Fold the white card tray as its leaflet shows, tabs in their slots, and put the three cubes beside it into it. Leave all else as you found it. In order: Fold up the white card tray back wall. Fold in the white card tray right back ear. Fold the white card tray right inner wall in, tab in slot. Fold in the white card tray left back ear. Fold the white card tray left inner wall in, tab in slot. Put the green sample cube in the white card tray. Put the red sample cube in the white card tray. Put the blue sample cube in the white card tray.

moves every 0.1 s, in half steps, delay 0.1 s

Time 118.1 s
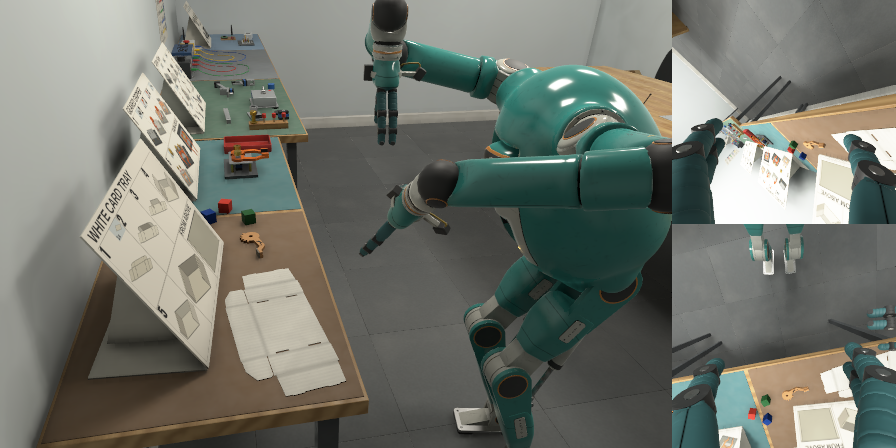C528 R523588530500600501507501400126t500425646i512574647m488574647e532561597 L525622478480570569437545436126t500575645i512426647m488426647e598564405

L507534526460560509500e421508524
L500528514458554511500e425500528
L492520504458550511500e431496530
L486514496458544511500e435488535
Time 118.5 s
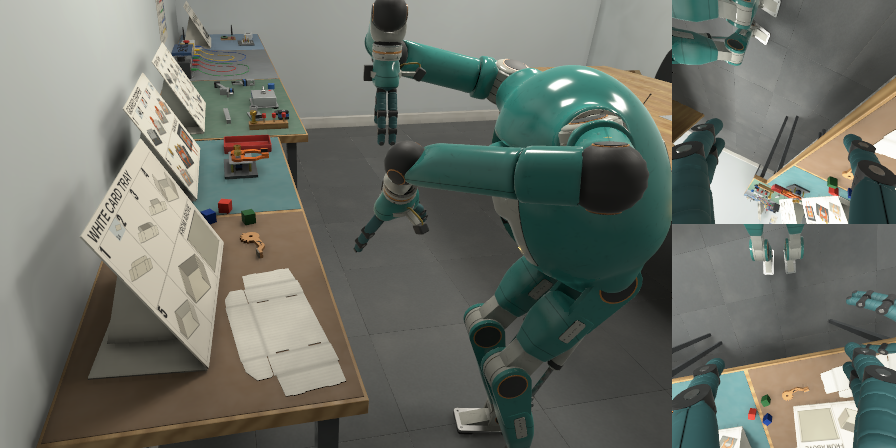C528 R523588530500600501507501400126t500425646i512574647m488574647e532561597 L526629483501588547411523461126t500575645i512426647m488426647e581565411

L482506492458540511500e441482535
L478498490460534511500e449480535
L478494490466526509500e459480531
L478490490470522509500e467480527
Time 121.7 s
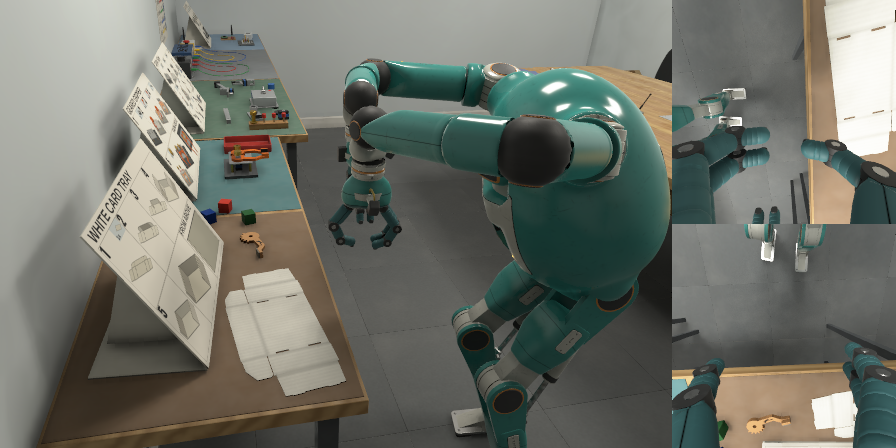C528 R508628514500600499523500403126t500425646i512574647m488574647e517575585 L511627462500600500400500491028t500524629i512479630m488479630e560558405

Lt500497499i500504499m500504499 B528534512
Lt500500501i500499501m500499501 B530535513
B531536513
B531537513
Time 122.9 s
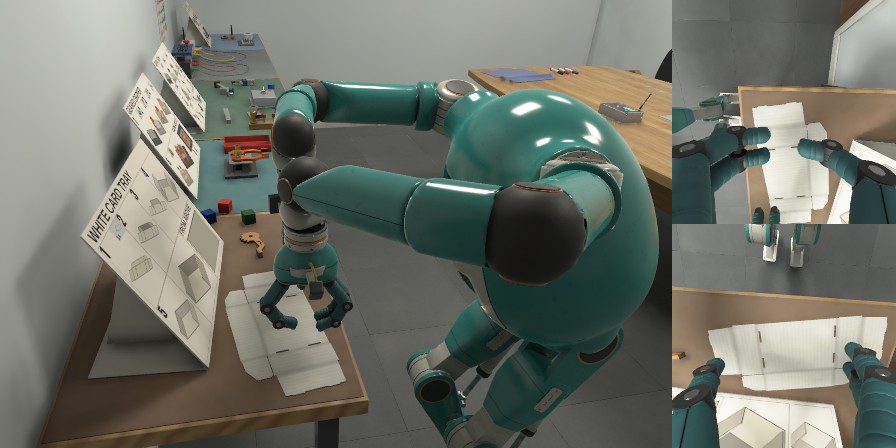C528 R480629453500600500534500406126t500425646i512574647m488574647e481575527 L488628402500600500402500480026t500522630i512479631m488479631e543558353

B509511504
B505506502
hold
hold
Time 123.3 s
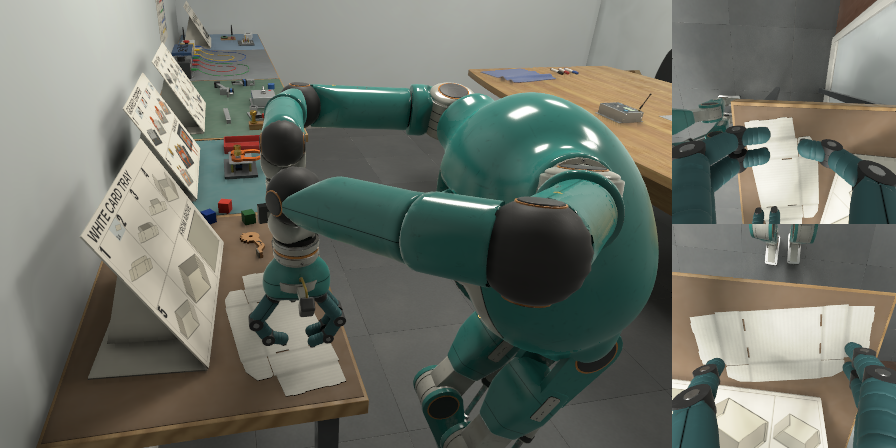C528 R477629447500600500535500406126t500425646i512574647m488574647e479575522 L486628396500600500402500479026t500522630i512479631m488479631e543558349

R498534500
R496568494
R494580492
R494574494500498502500
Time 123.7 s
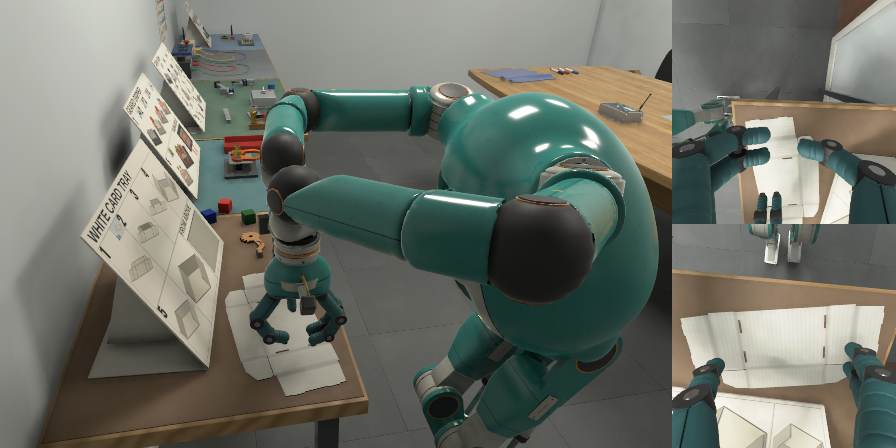C528 R477638447500600500535500406126t500425646i512574647m488574647e479582522 L486628397500600500402500479026t500522630i512479631m488479631e543558349

R498558498
R498538500
R500528500
R500526500
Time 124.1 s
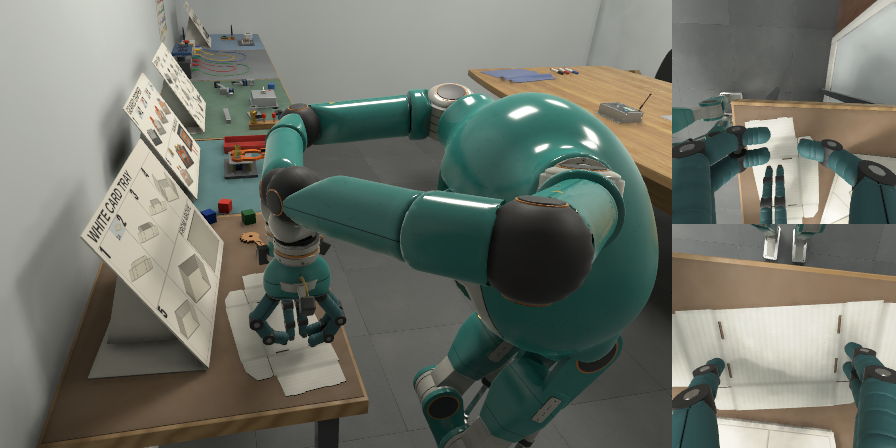C528 R476650447500600500536500407126t500425646i512574647m488574647e479587521 L486628397500600500402500479026t500522630i512479631m488479631e543558349

R500516500
hold
R500500500
hold
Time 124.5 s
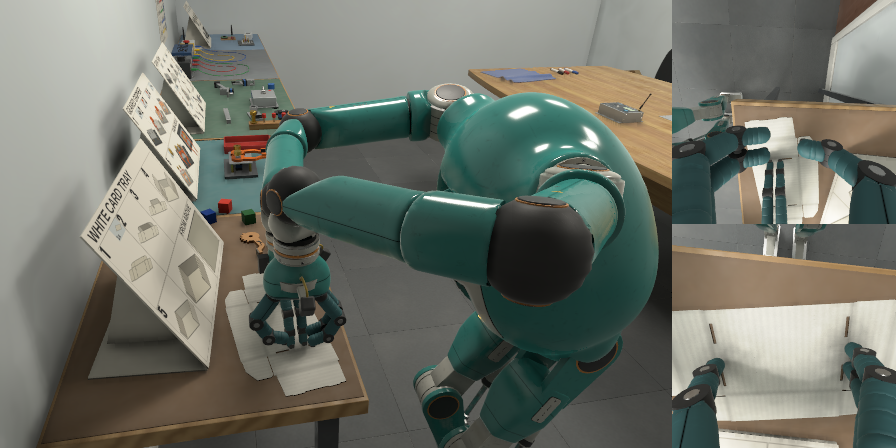C528 R476653447500600500536500407126t500425646i512574647m488574647e480589521 L486628397500600500402500479026t500522630i512479631m488479631e543558349

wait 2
R500502500
R500506500
R500510500
R500512500
R500512500
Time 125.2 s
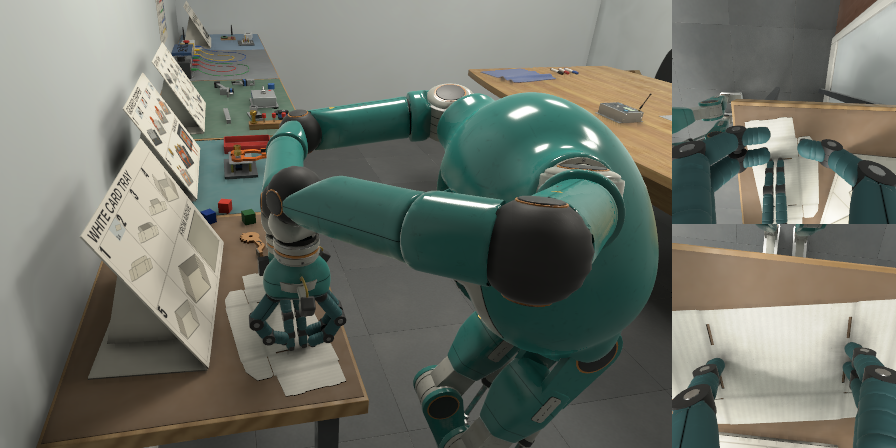C528 R476654447499600500536500407126t500425645i512574647m488574647e480590521 L486628397500600500402500479026t500522630i512479631m488479631e543558349

R500512500
hold
R500510502500500498500
hold
Rt500502501
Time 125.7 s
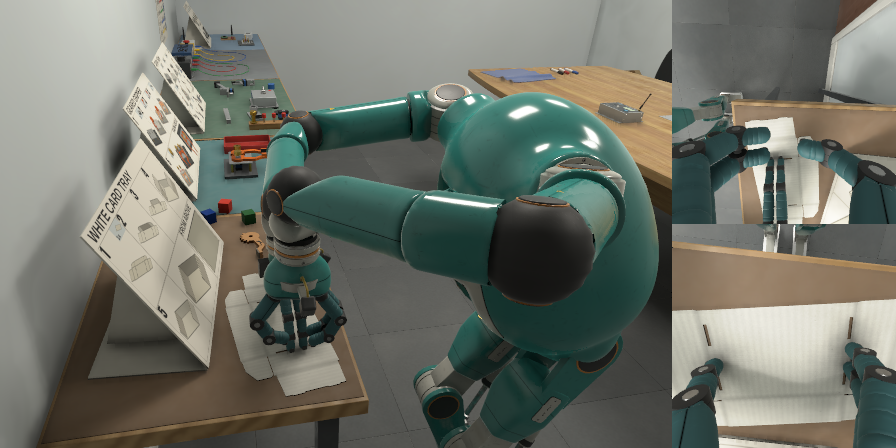C528 R476655446500600500536500407126t500424645i512574647m488574647e480590521 L486628397500600500402500479026t500522630i512479631m488479631e543558349

hold
R508510504500506500500
R520512508500514500500
R530512515500518498500t500503501
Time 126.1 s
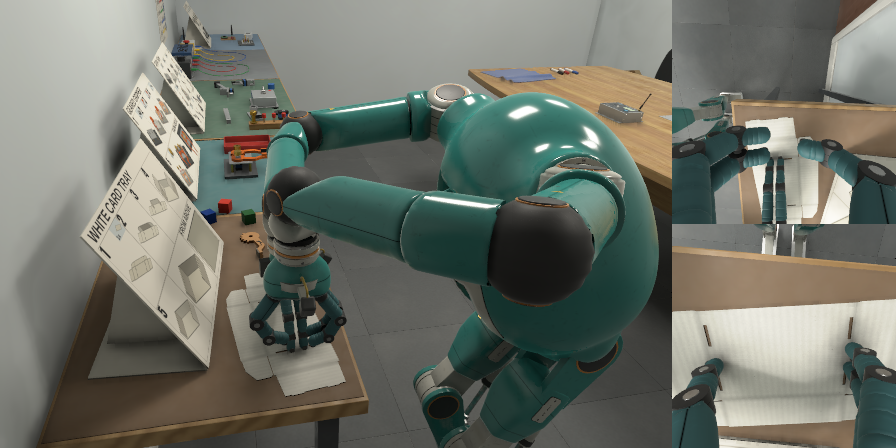C528 R478655447499600500531500405126t500424645i512574647m488574647e480590521 L486628397500600500402500479026t500522630i512479631m488479631e542558349

R536512517500520496500
R530512513500516498500
R516512506500508498500
hold
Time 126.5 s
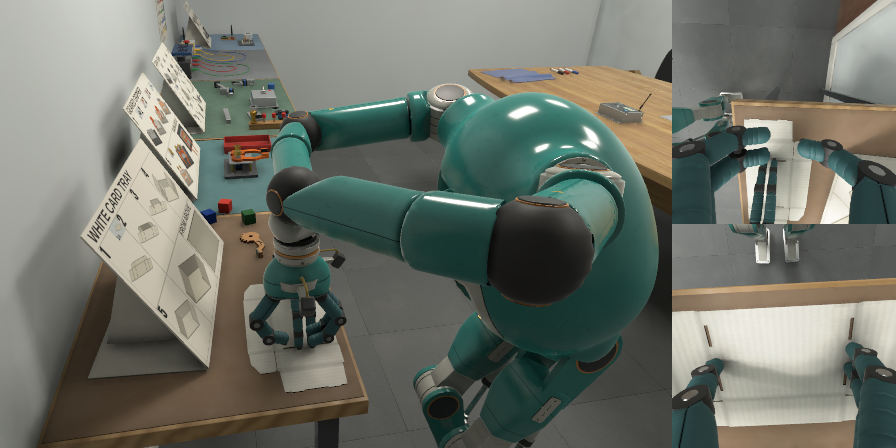C528 R482654449499600500521500402126t500424645i512575646m488574646e480591523 L486628397500600500402500479026t500522630i512479631m488479631e543558349

hold
R506482502t500510500i500491500m500491500
R506456502t500513500i500487500m500487500
R508456496496502506500t500511500i500488500m500488500
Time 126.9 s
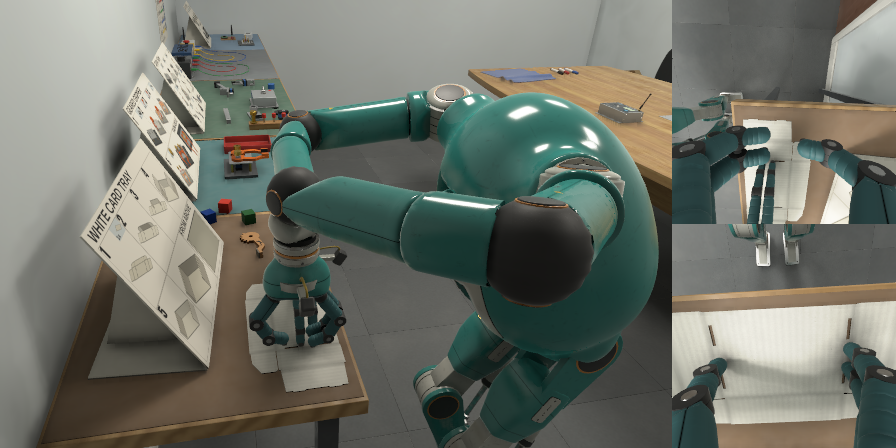C528 R483650449500600500521500402116t500433646i512566647m488566647e479589523 L486628397500600500402500479026t500522630i512479631m488479631e543558349

R516472492494502510500t500508500i500489500m500489500 L498500504
R520482488492500512500t500506500i500488500m500488500 L481502526500500496500
R518484488492498514500t500506500i500488500m500488500 L465502549502500494500
R518484490494500512500t500506500i500489500m500489500 L459504561502500492500
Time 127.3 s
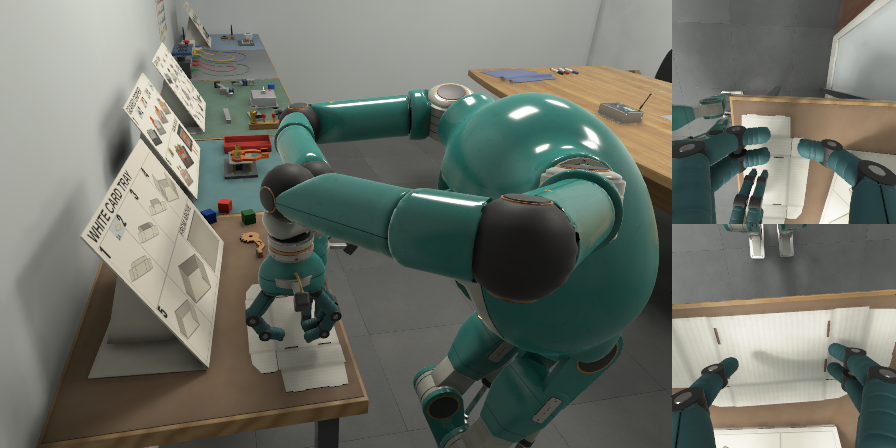C528 R487645447490599494521497402092t500442646i512552647m488552647e479586523 L482628402502600501402502479026t500522630i512479631m488479631e536559353

R518484490494500512500t500507500i500488495m500488495 L459504561500500492500
R518484488492500514500t500507500i500488491m500488491 L459502561502500494500
R518484488492500514500t500508500i500487485m500487485e500482490 L457502561502500494500
R518484488494500512500t500509496i500489488m500489488 L457504559502500494500
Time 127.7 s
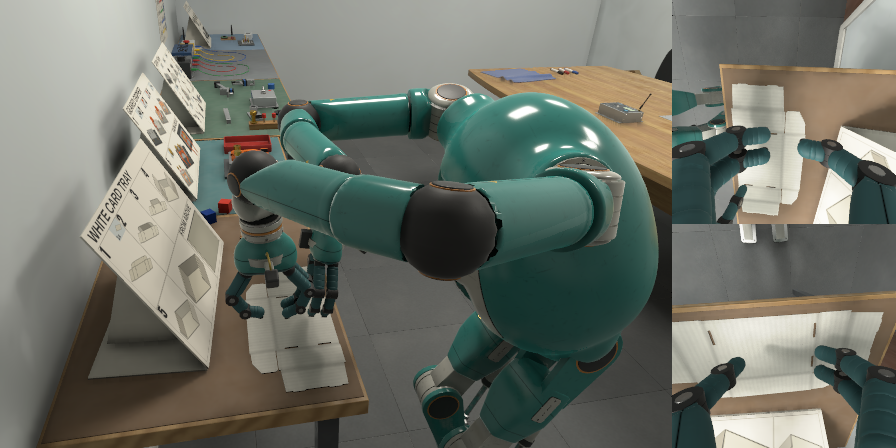C528 R491641444480597489521493403068t500451646i512536638m488536638e479583521 L473628416508600502402508479026t500522630i512479631m488479631e523561365

R518484490494500512500t500509493i500490493m500490493 L459504559502500494500
R520484490494498514500t500509490i500490498m500490498 L459504559500500494500
R518486490494498512500t500513487i500494499m500494499 L461502557500500494500
R510492494496500506500t500511490i500494499m500494499 L475502535
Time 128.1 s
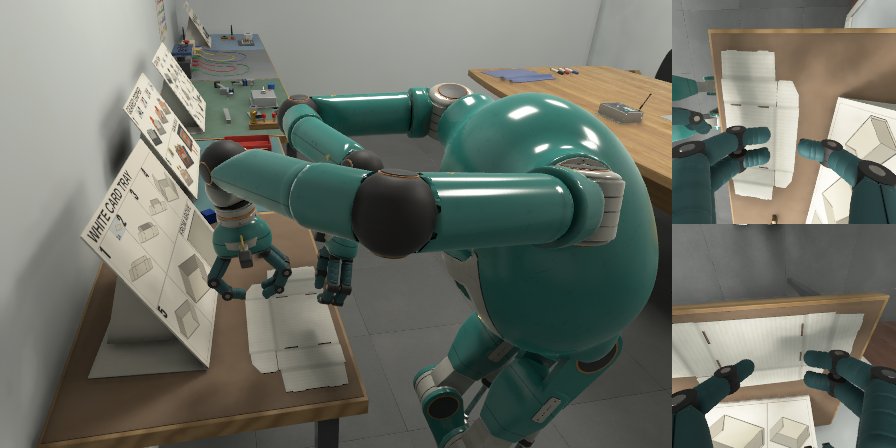C528 R495637441471594484523491403043t500464635i512524631m488524631e479580518 L464629429513599502403514480026t500522630i512479631m488479631e513564379

Rt500509494i500497500m500497500
Rt500506498 L500500500
Rt500505500m500499500
R500500500t500504500
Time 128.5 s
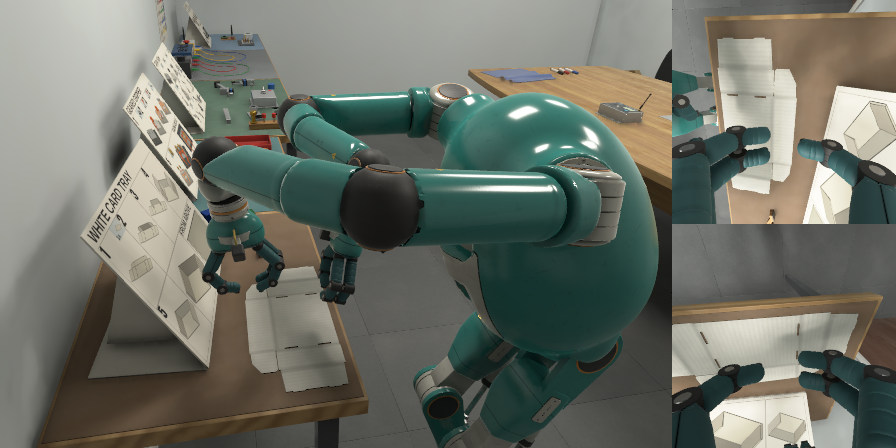C528 R495637441470594483523490403031t500473629i512522631m488521631e479580518 L463629430513599502403514479026t500522630i512479631m488479631e512564381

Rt500509498i500495498m500495498
Rt500503500i500499500m500499500 L500500498
Rt500503499i500496499m500497499
Rt500498501i500502501m500502501
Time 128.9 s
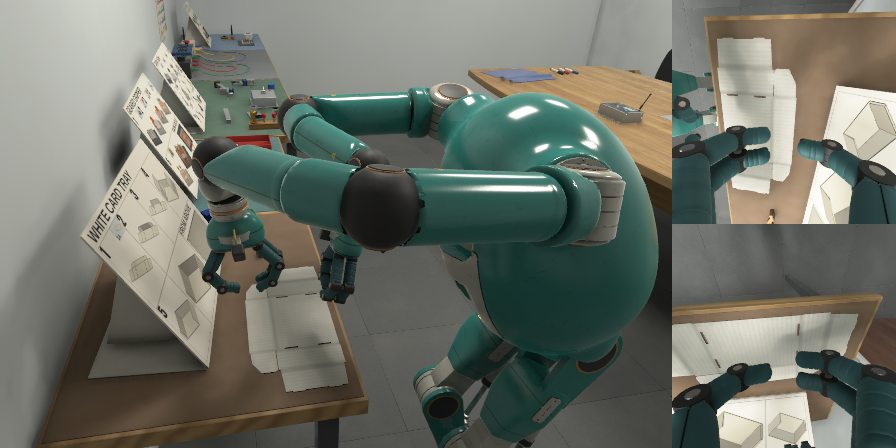C528 R495637441470594483523490403022t500480629i512519630m488519630e479580518 L463629430513599502403513480026t500522630i512479631m488479631e512564381

hold
hold
R498526500500500502500 L500542502e496516502
R496552500 L504582504e494534502
R496562500502498502500 L506598506502498498500e492546502
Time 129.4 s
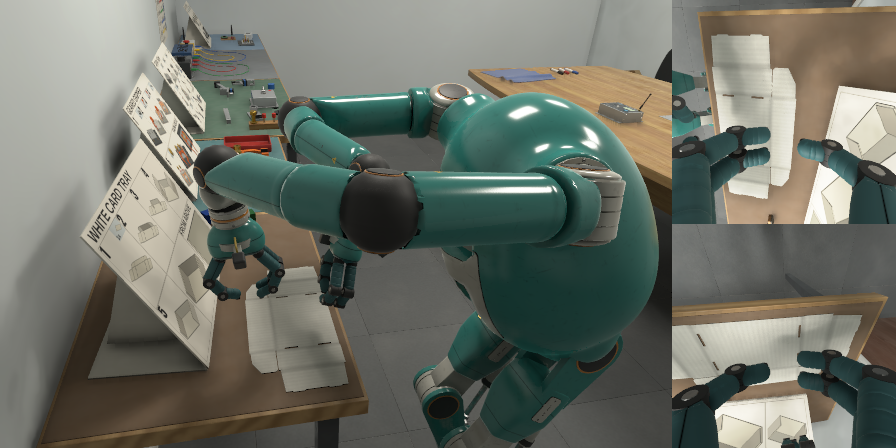C528 R494643441469594484523491403026t500478629i512521631m488521631e480584518 L464638431513599502403514480026t500522630i512479631m488479631e511568381

R496558498 L504590504
R500556500500500502500 L504578502500498500500
R500542500 L500550502
R502528502 L500530500
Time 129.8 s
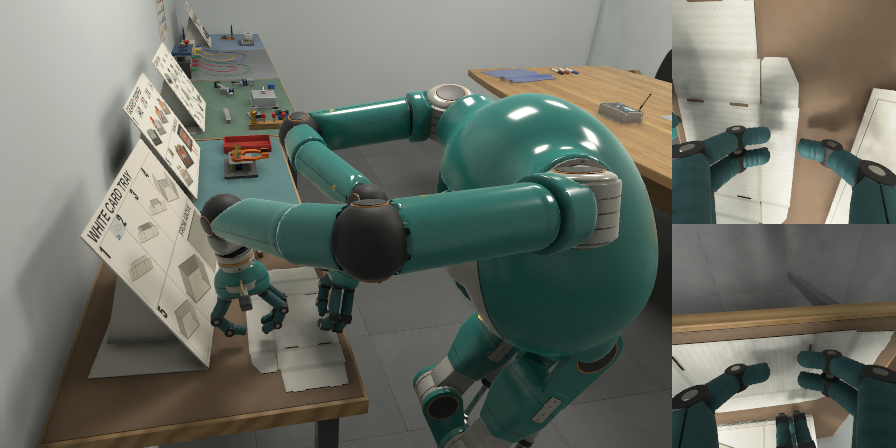C528 R494654441468593484524491403026t500478629i512521631m488521631e480591517 L464655431514599503403514478026t500522630i512479631m488479631e510577382

hold
hold
hold
R500502500 L500502500
R500508500 L500508500
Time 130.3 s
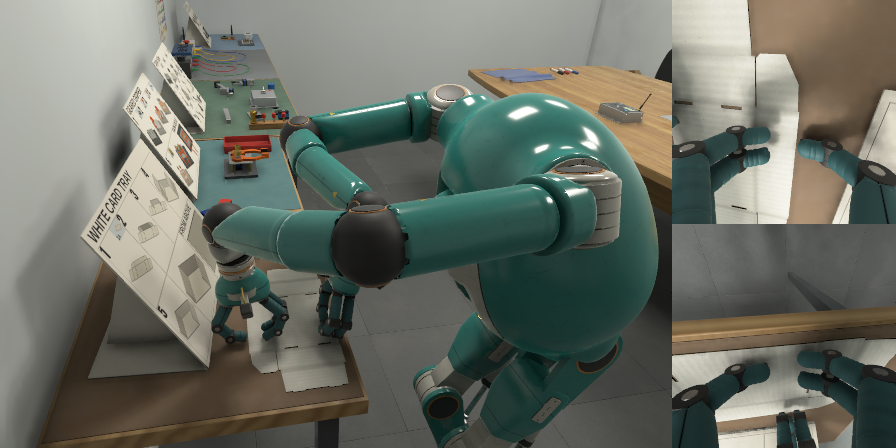C528 R494656441468593484523491403026t500478629i512521631m488521631e480592517 L464656431514599503403514478026t500522630i512479631m488479631e510577382

R500514500 L500514500
R500514500 L500514500
R500516500 L498512500
R500518500 L500516500t500501500
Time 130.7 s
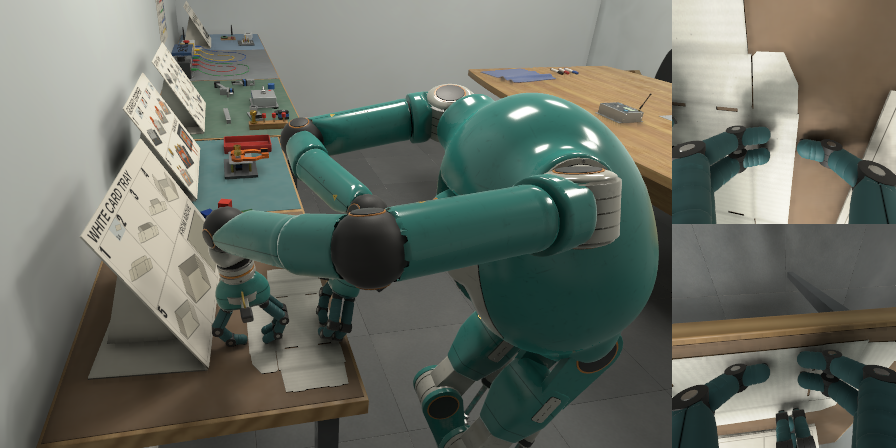C528 R494657441468593484523491403026t500478628i512520629m488521631e481593517 L464658431513599503403513478024t500521628i512479631m488479631e510579382

Ri500501502 L502516500t500502501
Rt500500502 L502516502
R500518502i500501503 L502516502t500503503
Lt500504504
Rt500500503 L502516500t500504505
Ri500502504
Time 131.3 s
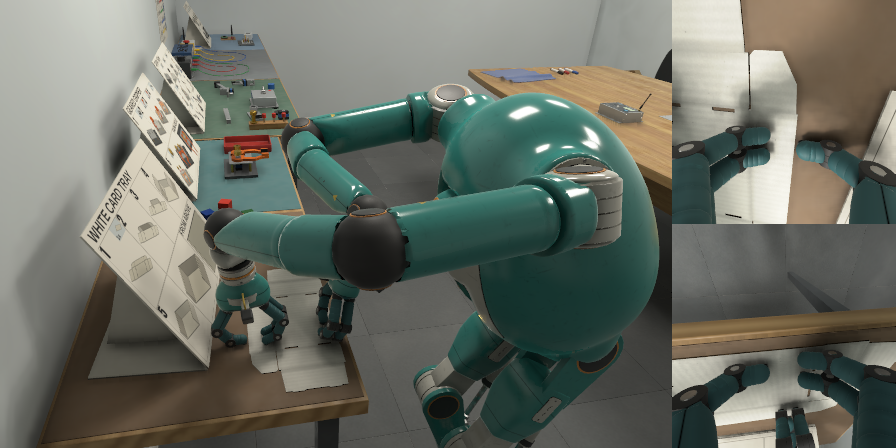C528 R494657441468593484523491403026t500478628i512521629m488521631e481593517 L464659431512599503403512478024t500520627i512479630m488479630e510579382

Lt500505506
Rt500500503i500502504 L500502500500500498500
L506500498502502494500t500506506i500500501
R500518500t500500504i500502505 L514502500t500506505
R500516500 L520504502t500505504
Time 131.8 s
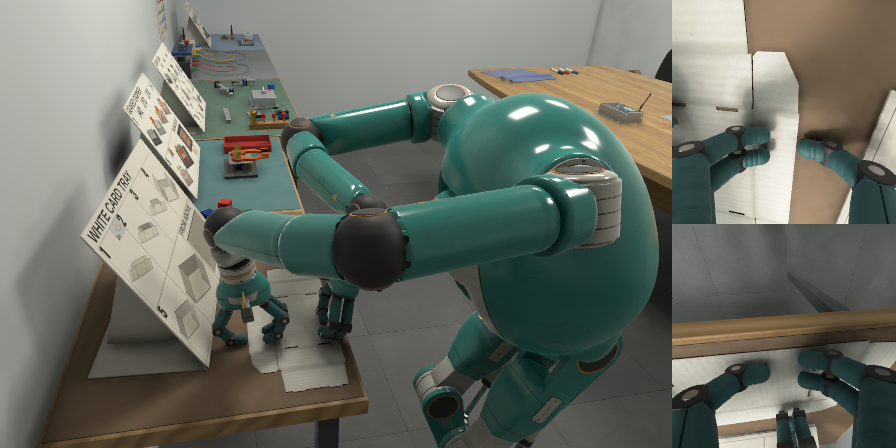C528 R494657441468593484523491403025t500478629i512521630m488521631e480593517 L465657431513599503403514479028t500524631i512479631m488479631e510578381

L520506502500500496500
Lt500501502
L508510498t500498501
Rt500499502 Lt500496500
Lt500495499
Ri500503504 Lt500494499
Lt500493498
L504508498t500492498
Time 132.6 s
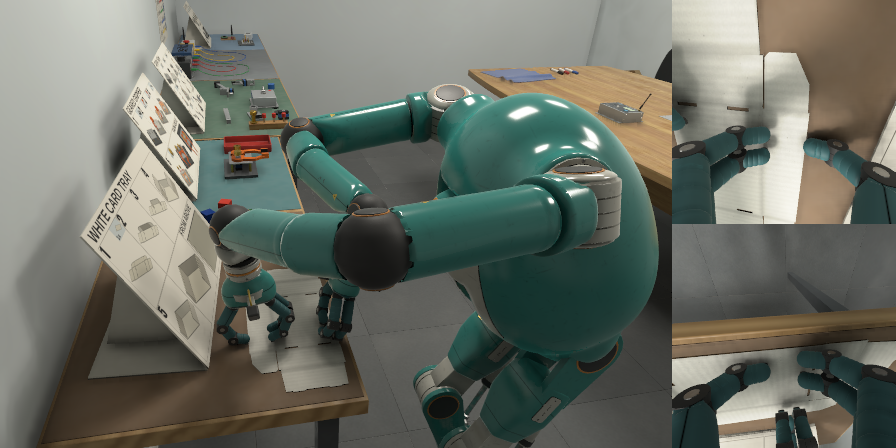C528 R494657441468593484523491403025t500478630i512520631m488521631e480593517 L466657432513599504403514479032t500528632i512479631m488479631e510578380

L502504496t500491497
L502496496500500494500t500491497
Ri500504503 L504488498500500492500t500491496
Rt500499501 L508480500502500488500t500491496
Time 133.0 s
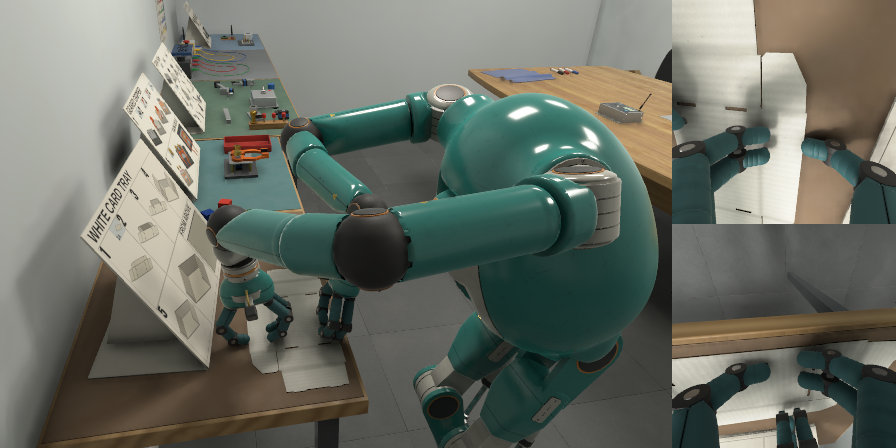C528 R494657441468593484524491403025t500478630i512520631m488521631e480593517 L466656431515599504404516479029t500525632i512479631m488479631e510578381

L514476502502500486500t500491496
R498516500500500500500i500504504 L516480502502502488500t500490495
R498516502t500498502
Ri500505504
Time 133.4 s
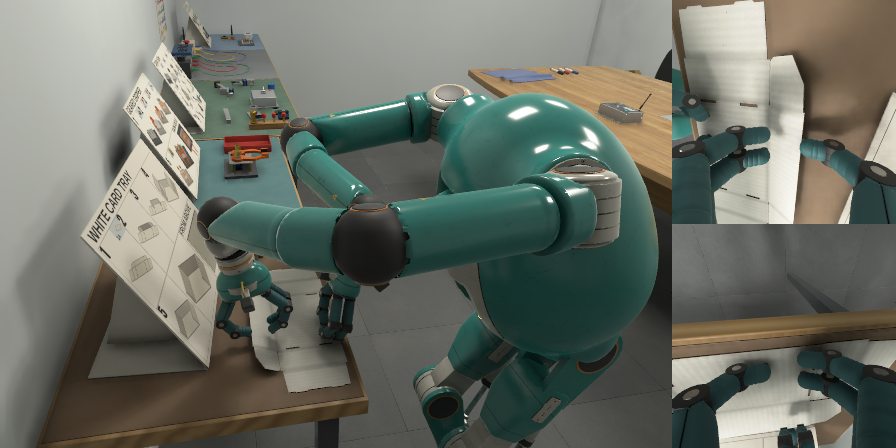C528 R494657441468593483524491403025t500479629i512520630m488521631e480593517 L467651431522597505405523479027t500523630i512479631m488479631e510576382

R498518502 L508504502
hold
hold
Rt500497503i500505505 Lt500496500
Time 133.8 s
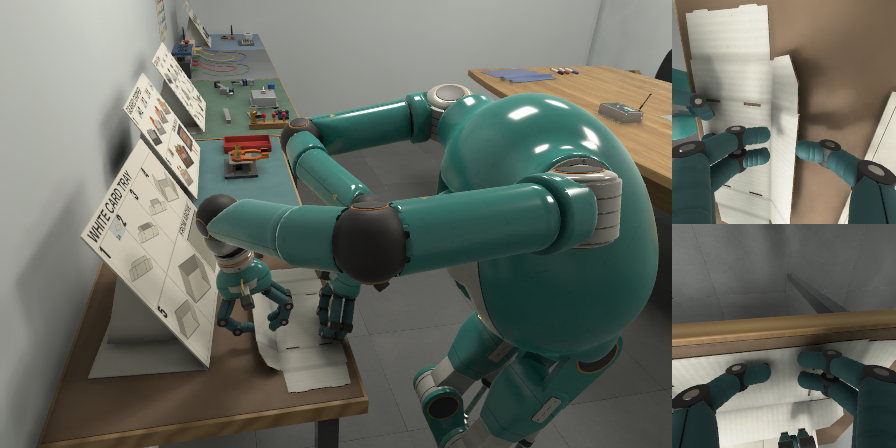C528 R494657441468593483524491403025t500479629i512521630m488521631e480593517 L467651431522597505405523479023t500519627i512479631m488479631e510576382

hold
Lt500497501
Ri500506505 L512500504500500494500t500498501
L518490504502500488500t500498502
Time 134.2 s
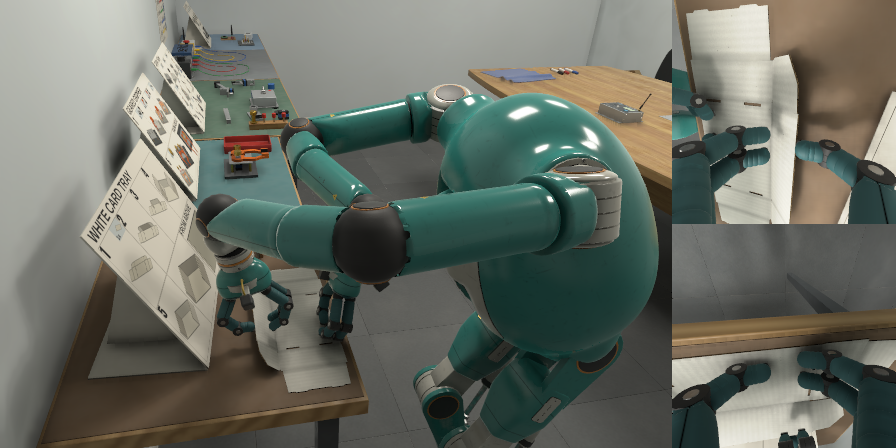C528 R494657441468593483524491403025t500479629i512521630m488521631e480593517 L468651431523597505405523479023t500519628i512479631m488479631e510576382

Rt500496503 L512492502t500499502
L494500500500502500500
L480516498498500508500
L474534495498500512500t500501500
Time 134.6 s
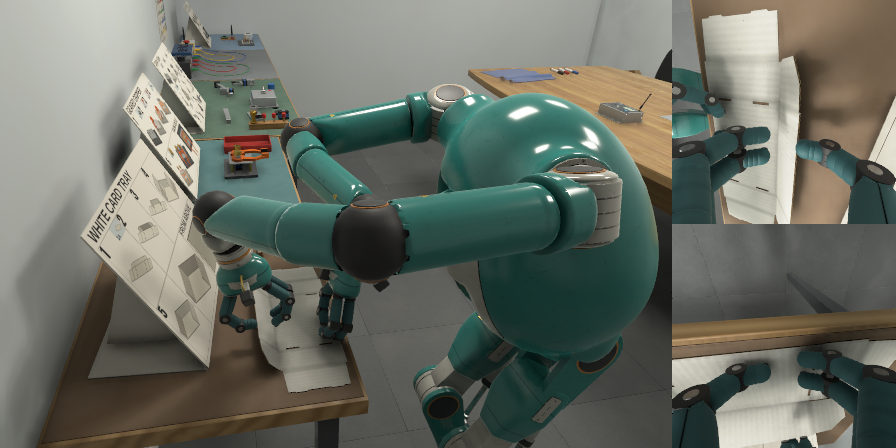C528 R494657441468593483524491403025t500479629i512521630m488521631e480593517 L468649432525597505406526480023t500519630i512479631m488479631e509576383

Ri500507506 L482540496498500512500t500503500
L494536498498500510500
Rt500495503 L514524502498500508500
L532510507500500506500
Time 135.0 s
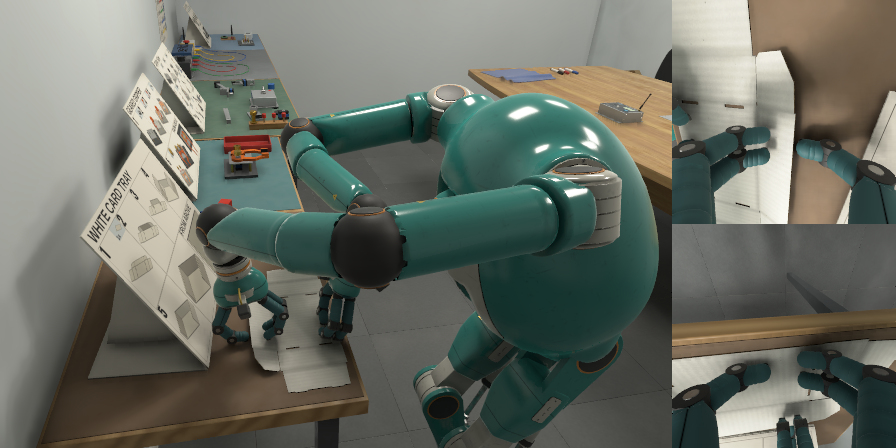C528 R494657441468593483524491403025t500479629i512520630m488521631e480593517 L465657431517598503404518479026t500522630i512479631m488479631e510579382

L538488507500500506500
Ri500508506 L536470505498500506500
L540468509498500512500
Rt500495504 L554480511496500518500
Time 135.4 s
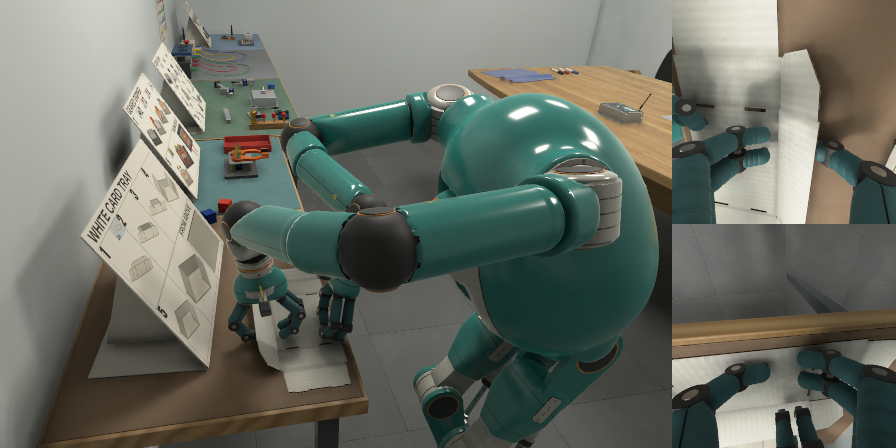C528 R494657441468593483524491403025t500478629i512520630m488521631e480593517 L473653433511599502403511479028t500524631i512479631m488479631e513573376

Ri500509506 L538498507496500522500t500497498
L506514500493500526500e506486492
L488522498493500528500t500496498e502492498
L484524498495500526500
